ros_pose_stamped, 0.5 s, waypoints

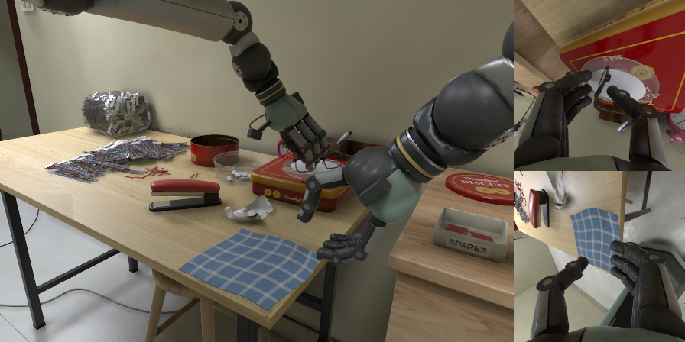R 504 -13 84, -1 64 -77, 0 -77 -64, 33, tips 0 -26 145, 23 25 147, 0 25 147, -23 25 147. L 763 131 98, 33 -44 -84, 46 85 -27, 22, tips 0 21 145, 23 -19 147, 0 -19 146, -23 -19 146. Camera 105 -171 314, 79 52 -33, 56 -83 2
right_pose: {position: {x: 0.5044, y: -0.0134, z: 0.0839}, orientation: {x: -0.940, y: -0.004, z: 0.004, w: 0.341}}
right_gripper: {position: 0.0333}
right_thumb: {thumb_x: 0.0000, thumb_y: -0.0263, thumb_z: 0.1450}
right_index: {index_x: 0.0230, index_y: 0.0247, index_z: 0.1467}
right_middle: {middle_x: 0.0000, middle_y: 0.0247, middle_z: 0.1470}
right_ring: {ring_x: -0.0230, ring_y: 0.0252, ring_z: 0.1467}
left_pose: {position: {x: 0.7629, y: 0.1306, z: 0.0979}, orientation: {x: 0.202, y: 0.937, z: -0.188, w: 0.215}}
left_gripper: {position: 0.0222}
left_thumb: {thumb_x: 0.0000, thumb_y: 0.0206, thumb_z: 0.1447}
left_index: {index_x: 0.0230, index_y: -0.0189, index_z: 0.1467}
left_middle: {middle_x: 0.0000, middle_y: -0.0193, middle_z: 0.1462}
left_ring: {ring_x: -0.0230, ring_y: -0.0185, ring_z: 0.1464}

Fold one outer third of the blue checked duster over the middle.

right_pose: {position: {x: 0.4969, y: -0.0092, z: 0.0580}, orientation: {x: -0.940, y: -0.004, z: 0.004, w: 0.340}}
right_gripper: {position: 0.0334}
right_thumb: {thumb_x: 0.0000, thumb_y: -0.0265, thumb_z: 0.1449}
right_index: {index_x: 0.0230, index_y: 0.0248, index_z: 0.1466}
right_middle: {middle_x: 0.0000, middle_y: 0.0248, middle_z: 0.1470}
right_ring: {ring_x: -0.0230, ring_y: 0.0246, ring_z: 0.1466}
left_pose: {position: {x: 0.7430, y: 0.1572, z: 0.1482}, orientation: {x: 0.203, y: 0.938, z: -0.185, w: 0.212}}
left_gripper: {position: 0.0511}
left_thumb: {thumb_x: 0.0000, thumb_y: 0.0363, thumb_z: 0.1448}
left_index: {index_x: 0.0230, index_y: -0.0350, index_z: 0.1467}
left_middle: {middle_x: 0.0000, middle_y: -0.0351, middle_z: 0.1463}
left_ring: {ring_x: -0.0230, ring_y: -0.0342, ring_z: 0.1465}
